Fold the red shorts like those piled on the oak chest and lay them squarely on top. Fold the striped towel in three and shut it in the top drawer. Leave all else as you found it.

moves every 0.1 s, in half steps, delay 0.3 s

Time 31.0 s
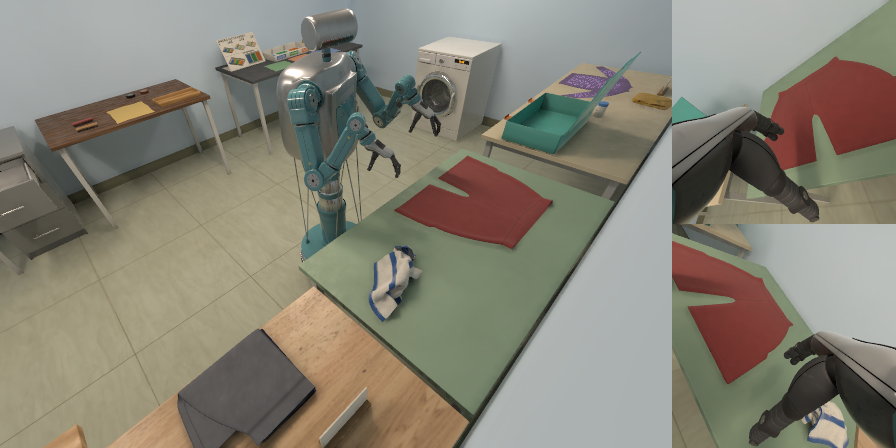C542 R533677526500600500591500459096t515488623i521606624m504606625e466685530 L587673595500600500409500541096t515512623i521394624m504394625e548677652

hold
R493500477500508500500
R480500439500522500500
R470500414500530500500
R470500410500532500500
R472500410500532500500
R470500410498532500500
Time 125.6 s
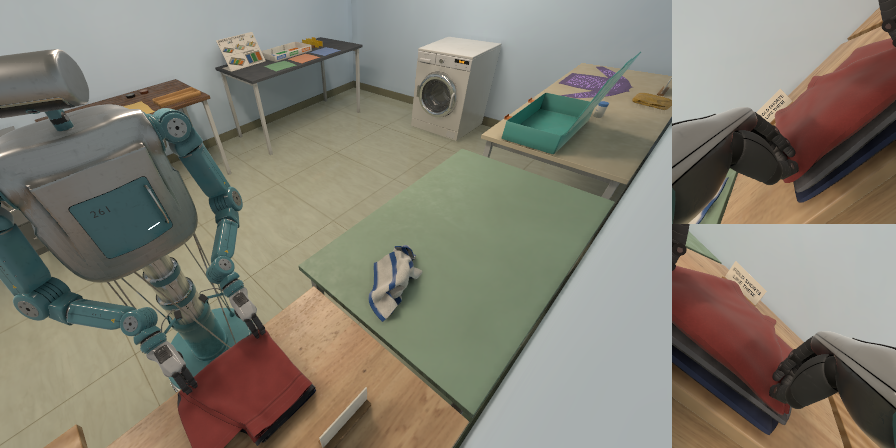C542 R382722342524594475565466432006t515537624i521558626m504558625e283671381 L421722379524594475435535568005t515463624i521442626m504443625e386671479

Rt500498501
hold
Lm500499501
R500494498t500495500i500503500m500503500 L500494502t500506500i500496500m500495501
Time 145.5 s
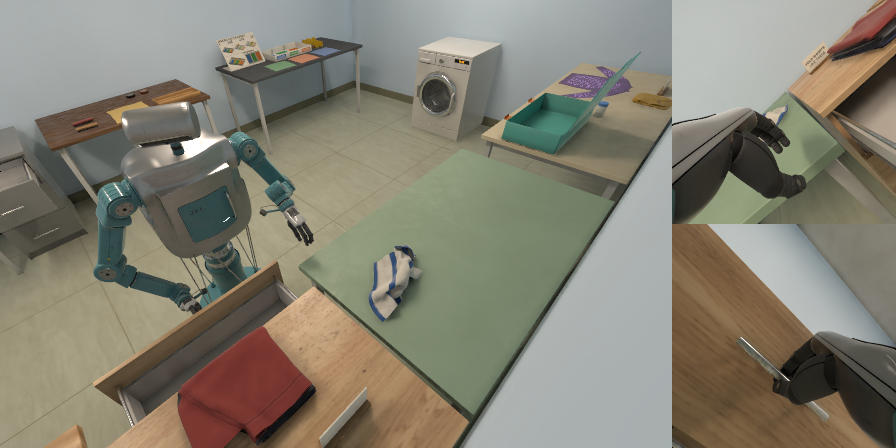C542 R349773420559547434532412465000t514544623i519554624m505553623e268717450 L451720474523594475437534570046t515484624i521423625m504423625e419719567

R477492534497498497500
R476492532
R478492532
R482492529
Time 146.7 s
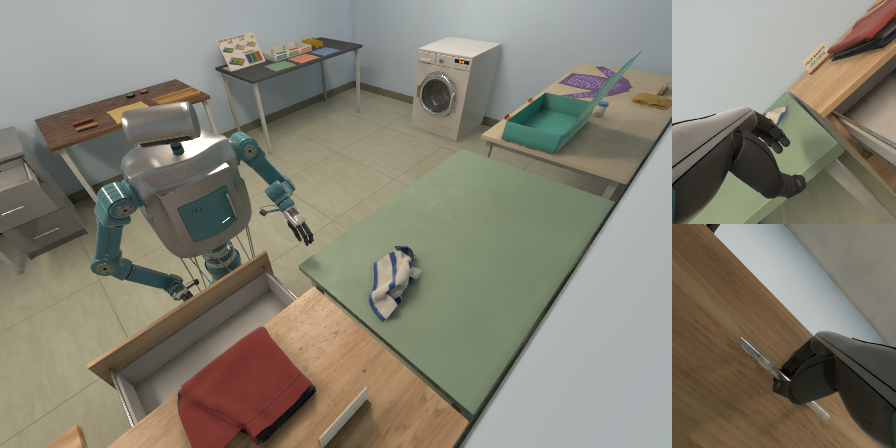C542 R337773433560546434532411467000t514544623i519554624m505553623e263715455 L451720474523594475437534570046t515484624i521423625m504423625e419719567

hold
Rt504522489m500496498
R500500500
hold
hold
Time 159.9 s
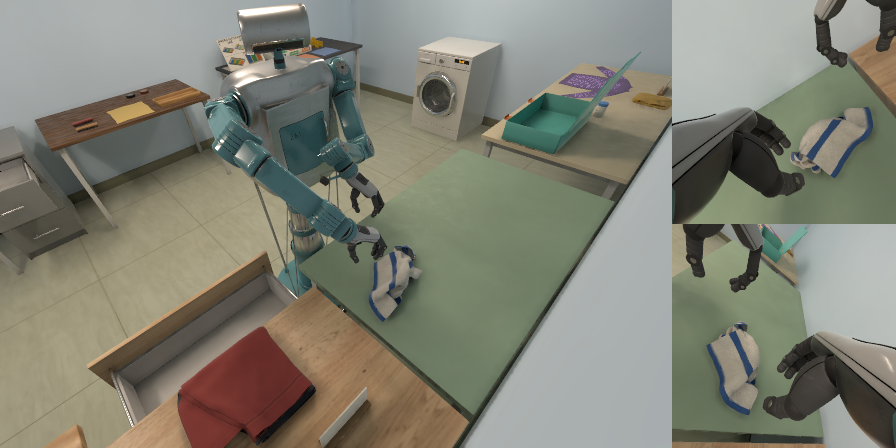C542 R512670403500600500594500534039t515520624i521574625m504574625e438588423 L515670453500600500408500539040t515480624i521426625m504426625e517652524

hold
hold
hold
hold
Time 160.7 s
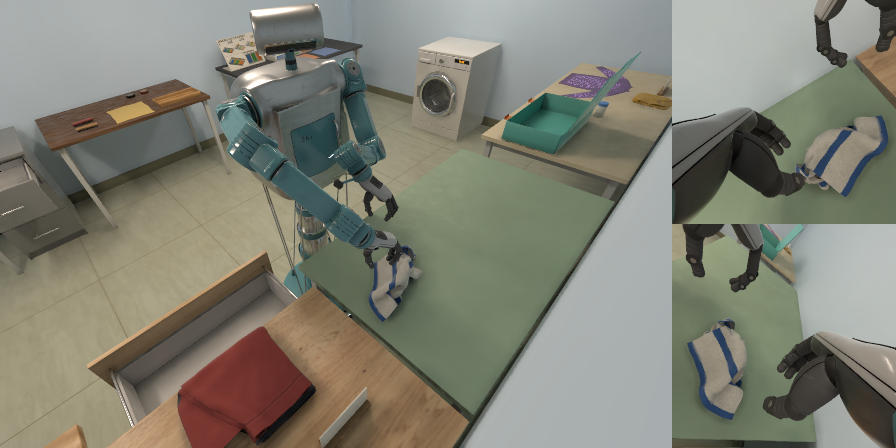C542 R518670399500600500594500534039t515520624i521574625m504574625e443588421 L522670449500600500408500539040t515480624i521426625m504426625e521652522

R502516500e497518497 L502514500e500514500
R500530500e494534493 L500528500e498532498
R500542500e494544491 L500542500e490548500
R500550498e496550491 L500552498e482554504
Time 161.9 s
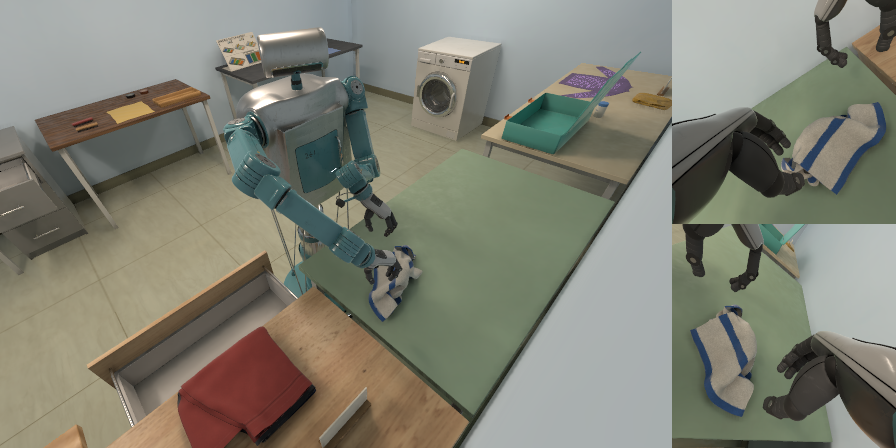C542 R518689399500600500594500534039t515520624i521574625m504574625e441608416 L522689449500600500408500539040t515480624i521426625m504426625e516675522

R500540500e496538491 L502552498502500502500e502546498
R500536500e495534489 L502550500502500502500e502546498
R500524500e493526489 L502538500502500502500e505542493
Re494514493 L500518500e505526493
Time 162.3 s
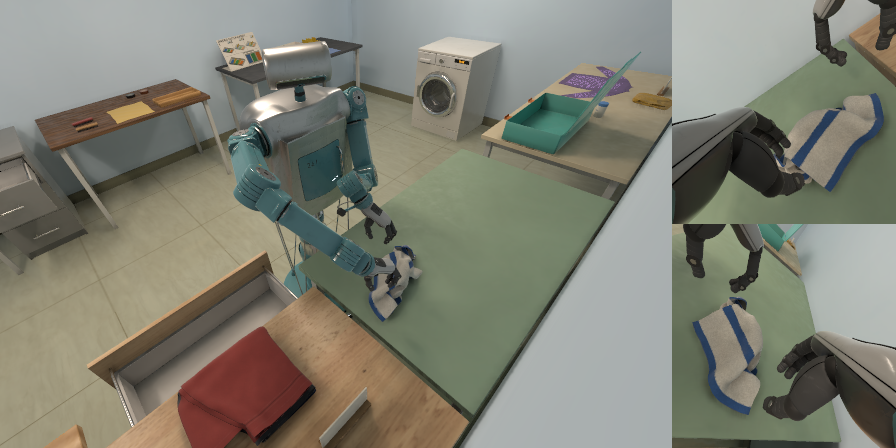C542 R518698399500600500594500534039t515520624i521574625m504574625e440616414 L522699449499600501408499539040t515480624i521426625m504426625e515685522

hold
hold
L500502500
R500504500
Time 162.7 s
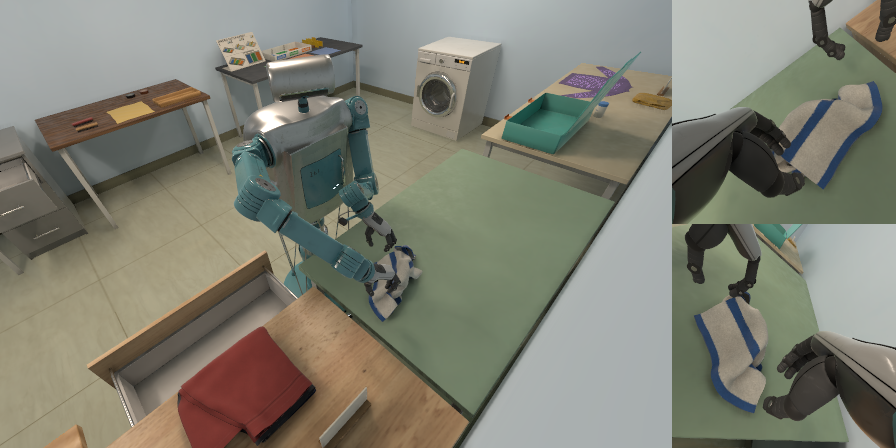C542 R518702399500600500594500534039t515520624i521574625m504574625e439620413 L522706449498600502408497539040t515480624i521426625m504426625e516691520

Rt500501500i500499500m500499500 Lt500499500m500501500
R500514500500496500500t500502500m499500500 L498512498500498500500t500496500i500504500m500504500e503502503
R500532500500492500500t500508499i500495499m500498500e501538496 L494528499498494500500e510502506
R502544500500490500500t500502500i500498500m500497500e501552496 L491538498498492498500e514504507
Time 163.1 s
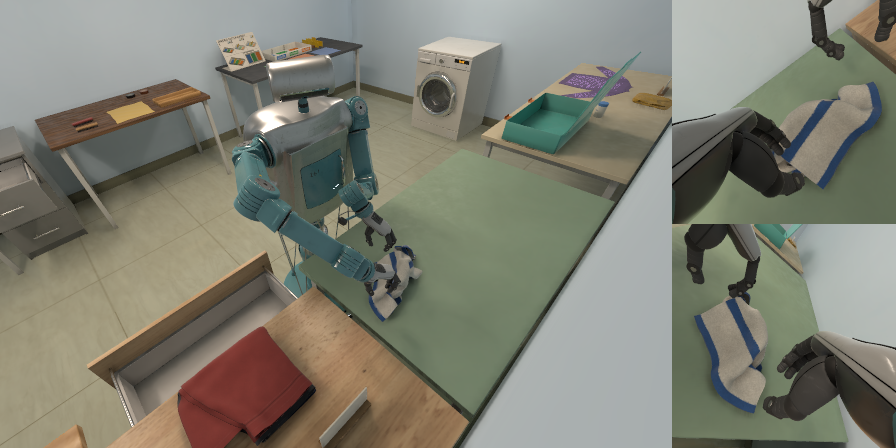C542 R518702399500600500594500534039t515520624i521574625m504574625e439620413 L522706449498600502408497539039t515480624i521426625m504426625e516691521

R502546498500490500500t500505499i500497500m500498500e504554499 L491540498498492498500t501497500i500501500e514502507
R502544500500490500500t500498501i500501501m500500501 L489538498498494498500t500501500i500499500e512500506
R502544500500490500500m500500501 L489538498498494498500t500499500i500500501e511500504
R500542500500492500500i500501500m500499500 L494538499500494500500t500494499i500504499m500503499e515500501
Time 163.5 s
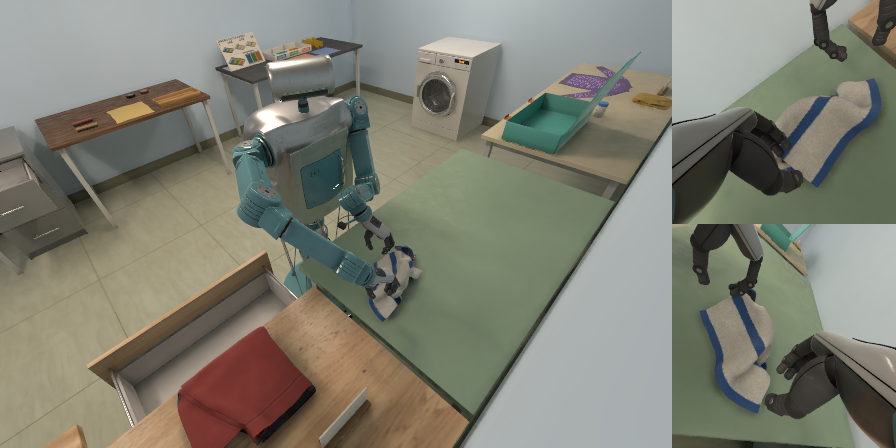C542 R518709399500600500592500539032t515524624i521571625m504572625e440629412 L520712449499600501406499535032t515477624i521429625m504430625e518691522

R500540502 L498536500t501489498i500508499m500504499e519498502
R502538500 L502534500500498500500t500501500i500501500m500499500e519496504
R502536500 L502532502t500505501i500497501e519496504
R502536500 L500532502e519496502
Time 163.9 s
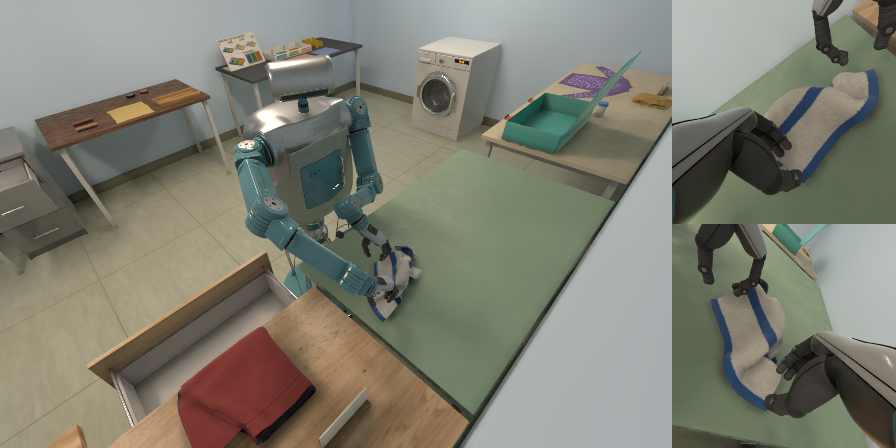C542 R518718399500600500589500545034t515522625i521571625m504571626e443637413 L519720448500600500405500531027t515473624i521431625m504432625e521691522

R502536500 L502532500e518494500
R500526500 L502522500500498500500e512494499
hold
R500502500
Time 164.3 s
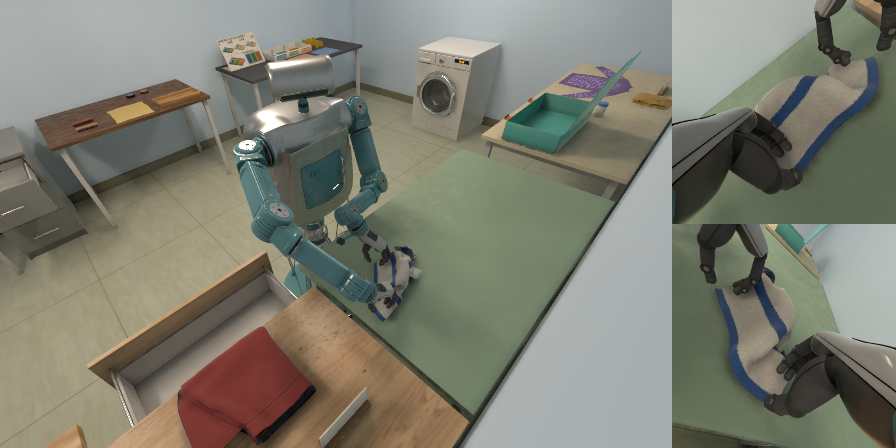C542 R519726399500600500589500545034t515522625i521571625m504571625e445643415 L519727449500600500405500530030t515476624i521430625m504430625e525690522

hold
hold
hold
R500502500 L500504500
R500506500 L500508500e508498500
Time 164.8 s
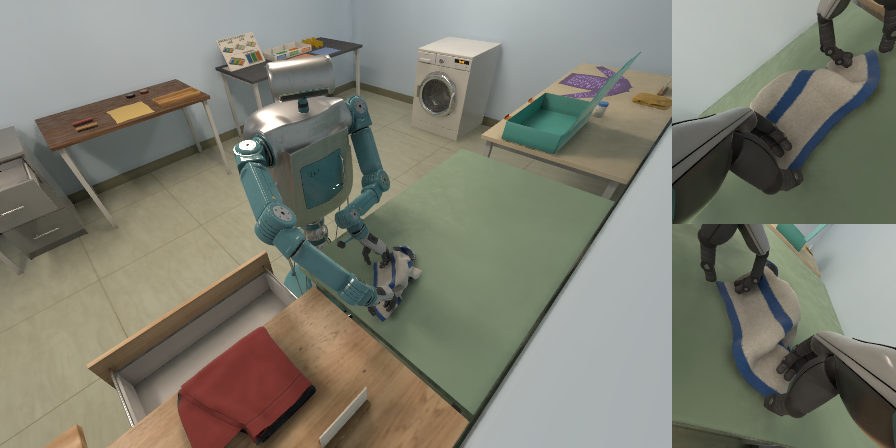C542 R519729399500600500589500545034t515522625i521571625m504571625e446645416 L519729449500600500404500529031t515476624i521430625m504430625e526689522

R500510500 L500510500e512496497
R500510500 L500508500e512494497
R500508500 L500510500e510494498
R500508500 L500510500e508494498
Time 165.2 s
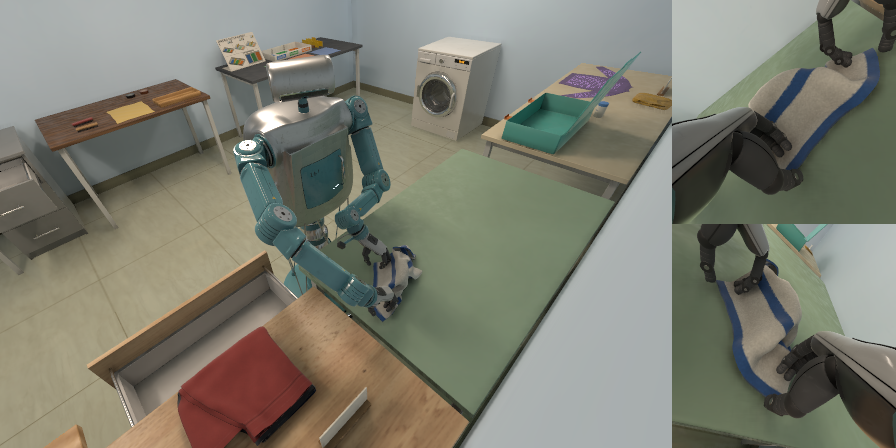C542 R519730399500600500589500545034t515522625i521571625m504571625e446646416 L519730449500600500404500529031t515476624i521430625m504430625e527689522

R500510500 L500510500e508494498
R500510500 L500510500e508496498
R500498500 L500500500m500500501e498504502
Rm500501500
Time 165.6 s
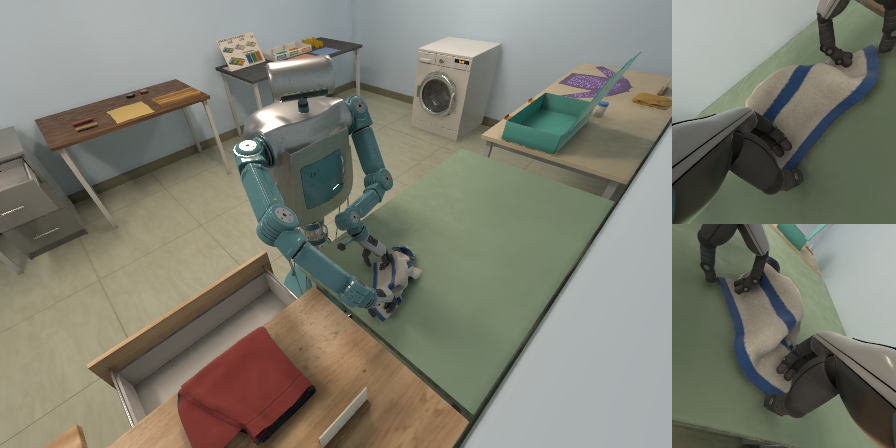C542 R519731399500600500589500545034t515522625i521571625m504571625e447647417 L519732449500600500404500529031t515476624i521431625m504430625e529687521

hold
hold
hold
hold
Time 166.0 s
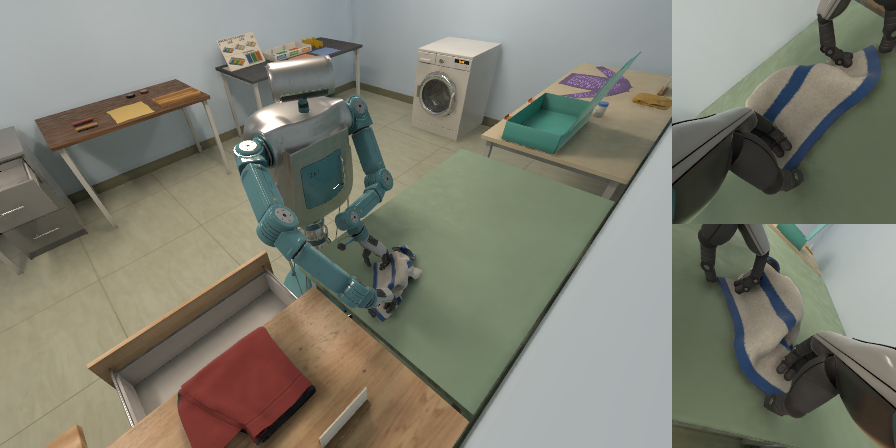C542 R519731399500600500589500545034t515522625i521571625m504571625e446647416 L519731449500600500404500529031t515476624i521430625m504431625e529688521

Lm500499500
R500502500
R500504500 L498504502i500499500
R500506500
R500508500 L500506500
hold
Rm500500501
R500508498 L500506500m500499501
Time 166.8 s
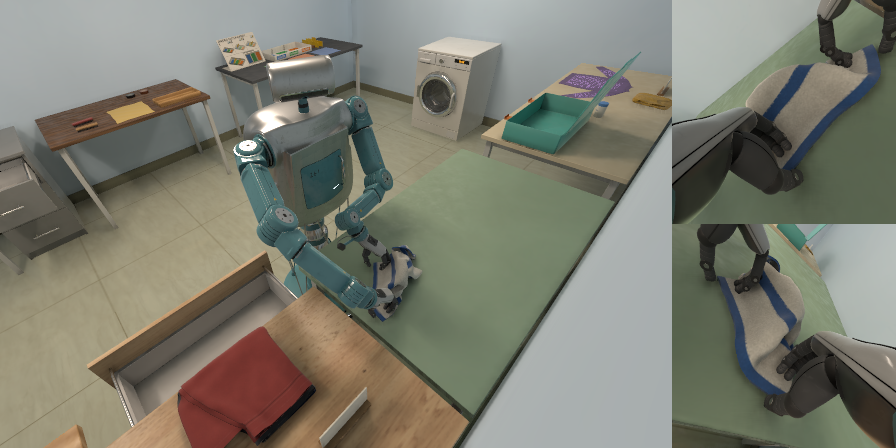C542 R519732399500600500589500545034t515522625i521571625m504571625e447647417 L519732449500600500404500529031t515476624i521430625m504430625e528688521

hold
Li501500501
Rm500501501 L500506500500500502500
Ri500501501
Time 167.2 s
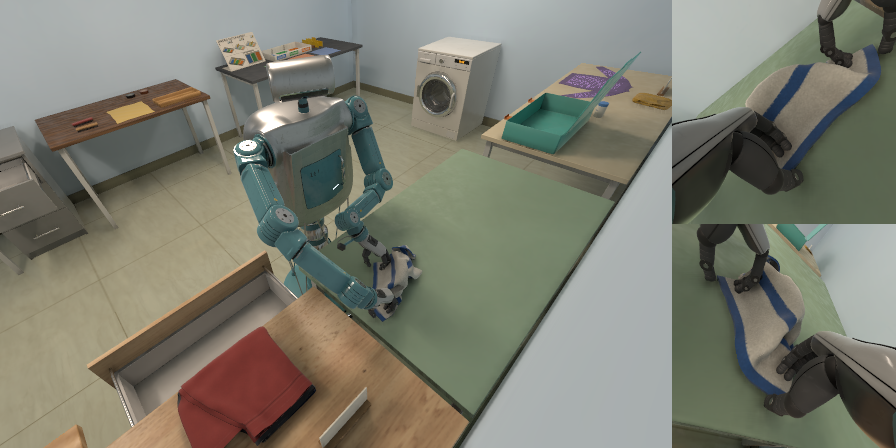C542 R519732399500600500589499545033t515522625i521570625m504570625e447648417 L519732449500600500404500529031t515476624i521430625m504430625e528688521

hold
Rm500502501
R498508500t500506499i500496500m500496500 Lt500496500i500506499m500504500
Rt500507500i500494500m500495500 Lm500505500
Ri500494500m500495500 Lt500496500m500505500
Rt500502500i500497500m500499500 Lt499500500i500501500m500499500
Rt501513496i500490497m500495498 Lt500493499i499505499m500501500
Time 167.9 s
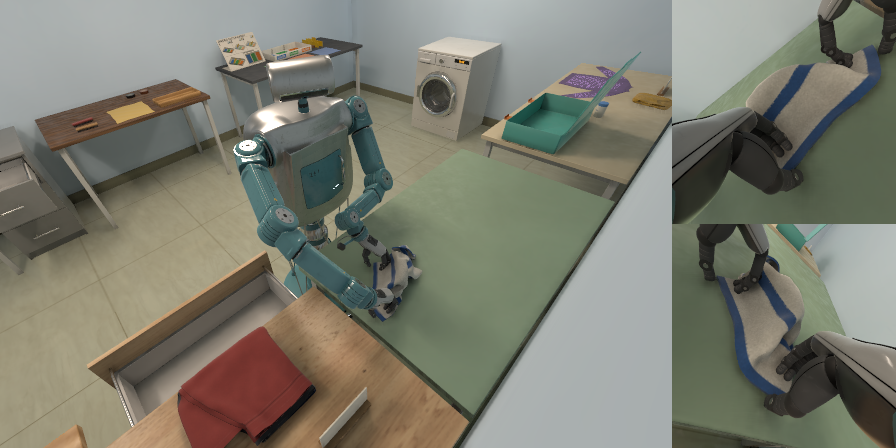C542 R519732399501600500589499545029t515525624i521569626m504569625e447648417 L519732449500600499404500529027t515475624i522433626m504432625e528688521

Rt502521493i499485495m500492497 Lt501485496i499510498m500504499
R498506498t501516495i500489497m500494499 Lt502480494i499513496m500506498
Rt500505498i500496499m500498500 Lt501486496m500505499
R498506500t500501500i500499500m500500501 L500506500t500496499i500504499
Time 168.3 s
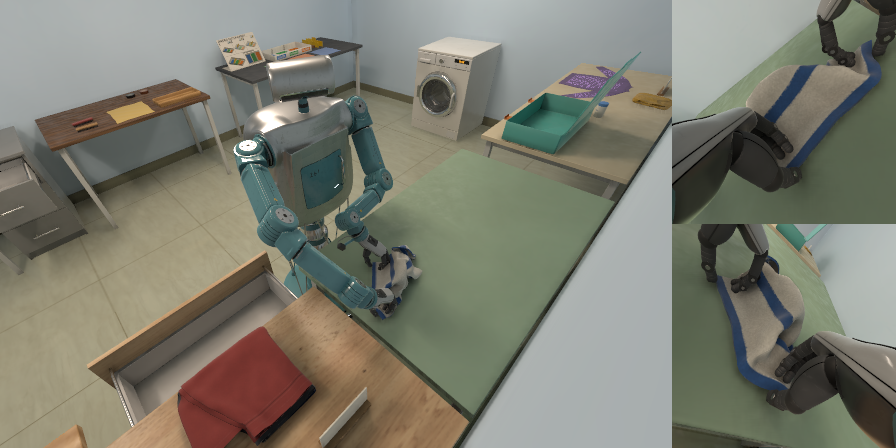C542 R519732399500600500589499545013t516535623i521561624m504563624e447648417 L519732449500600500404500529019t515470624i521437625m504435624e528688521

Rt500499501i500500501 Lt500503502i500499501m500501501
Rt500498501i500501501m500501501 Lt500506502i500498501m500500501
R498508500t500497501i500502501 L500506500t500506503i500497502
Lt499506502m500499501
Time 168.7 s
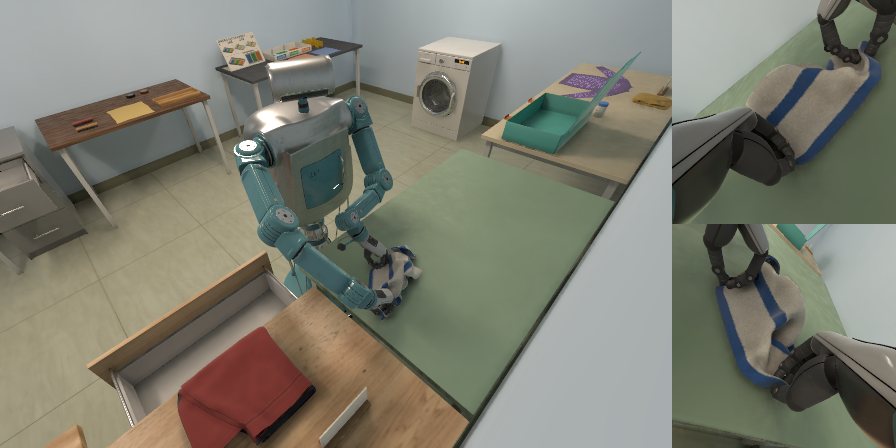C542 R519732399500600500589500545005t516538622i521557624m504560624e447648417 L519732449500600500404500529000t516457621i521446623m504441623e528688521

Rt499497501m500501501 Lt499506502i500497502m500499502
hold
Ri500503501
Rt500498500
Lt500504501i501497501
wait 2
Rt500501500i500502501 Lt500503501i500498501m500499501
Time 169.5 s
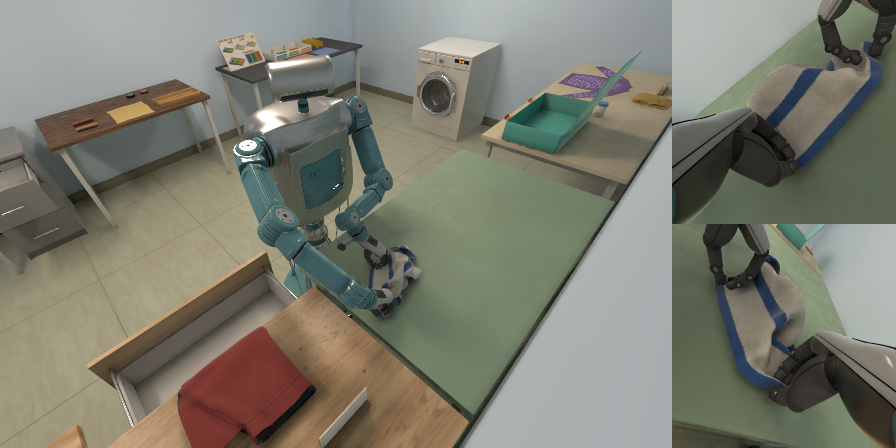C542 R519732399500600500589500545011t515533624i521557624m504560624e447648417 L519732449500600500404500529004t516462623i521445624m504441624e528688521

R500508500t501509498i500497499m500498500 Lt500495499i500503499m500502500
Rt502519494i500491497m500495499 Lt501485495i499509497m500505499
Rt503525490i499486495m500493498 L500506500t503478490i499514494m500508497
Ri499487495m500494498 Lt503480491
Rt503522490m500494498 Li499511495m500506498
Rt503523490i500487494m500494498 L500506502
